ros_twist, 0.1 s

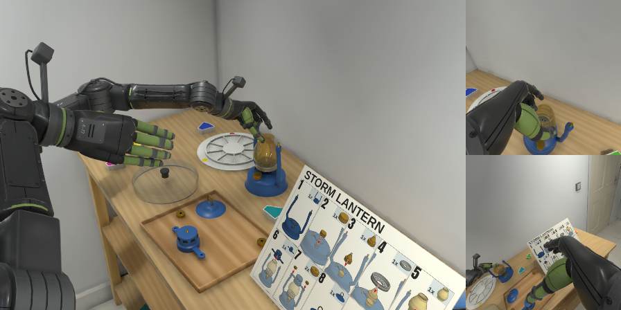R 379 -6 452, 34 73 -60, 91 -41 2, 96, tips 15 -12 123, 21 106 124, 4 106 125, -13 107 122, -28 104 102. L 678 447 184, 60 -27 -75, -42 -91 0, 42, tips 15 -8 124, 15 -86 125, 6 -43 74, -10 -41 66, -22 -39 59. Base. Camera 476 -766 870, 8 85 -53, 99 -10 -2

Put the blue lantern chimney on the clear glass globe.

right_twist: {linear: {x: 0.000, y: 0.000, z: 0.000}, angular: {x: 0.00, y: 0.00, z: 0.00}}
right_gripper: {position: 0.096}
right_thumb: {thumb_x: 0.000, thumb_y: 0.000, thumb_z: 0.000}
right_index: {index_x: 0.000, index_y: 0.000, index_z: 0.000}
right_middle: {middle_x: 0.000, middle_y: 0.000, middle_z: 0.000}
right_ring: {ring_x: 0.000, ring_y: 0.000, ring_z: 0.000}
right_little: {little_x: 0.000, little_y: 0.000, little_z: 0.000}
left_twist: {linear: {x: -0.154, y: -0.061, z: 0.022}, angular: {x: 0.00, y: 0.00, z: 0.00}}
left_gripper: {position: 0.042}
left_thumb: {thumb_x: 0.000, thumb_y: 0.000, thumb_z: 0.000}
left_index: {index_x: 0.000, index_y: 0.000, index_z: 0.000}
left_middle: {middle_x: 0.000, middle_y: 0.000, middle_z: 0.000}
left_ring: {ring_x: 0.000, ring_y: 0.000, ring_z: 0.000}
left_little: {little_x: 0.000, little_y: 0.000, little_z: 0.000}
cmd_vel: {linear: {x: 0.000, y: 0.000}, angular: {z: 0.00}}
